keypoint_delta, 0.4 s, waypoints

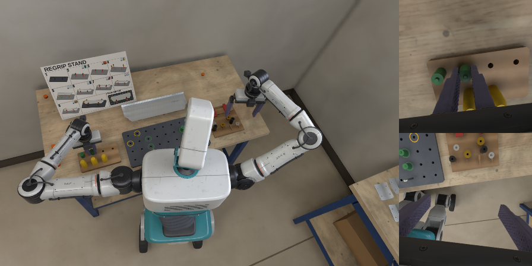R 357 1034 699, 0 100 0, 100 0 8, 128. L -361 1302 569, 0 100 0, 93 0 36, 20. Base. Camera 1328, 13 87 48, 99 -15 0

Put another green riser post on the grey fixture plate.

R500500500 L508455503482500493519500508 B500500500
